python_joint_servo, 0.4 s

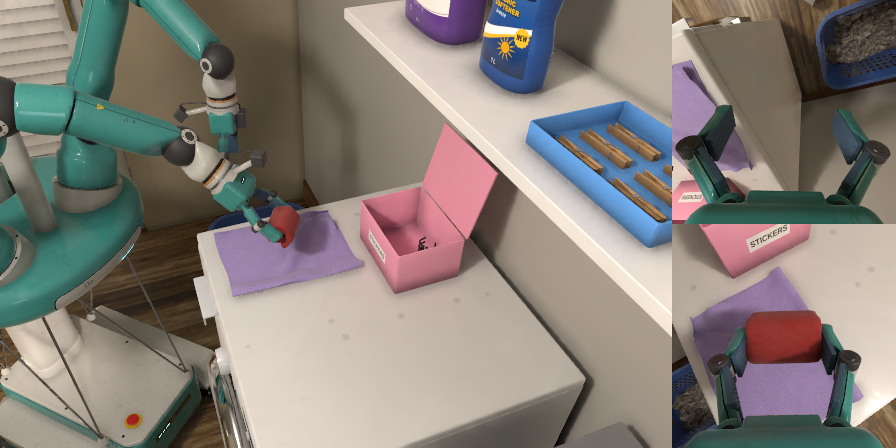R joints -35 45 92 -82 28 82, 622 100 953, 72 19 -67, 26 -97 1, 67. L joints 3 7 117 -17 53 31, 406 256 933, 6 -10 -99, -40 91 -12, 96. Torso joints 468. Camera 1069 -619 1665, -31 69 -65, 91 41 0
right.servo_j([-0.617, 0.788, 1.600, -1.429, 0.483, 1.438])
right.gripper.move(0.067)
left.servo_j([0.051, 0.127, 2.046, -0.305, 0.919, 0.534])
left.gripper.move(0.096)
torso.move(0.468)

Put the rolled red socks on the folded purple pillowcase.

right.servo_j([-0.626, 0.866, 1.668, -1.702, 0.469, 1.748])
right.gripper.move(0.066)
left.servo_j([0.051, 0.126, 2.047, -0.305, 0.918, 0.534])
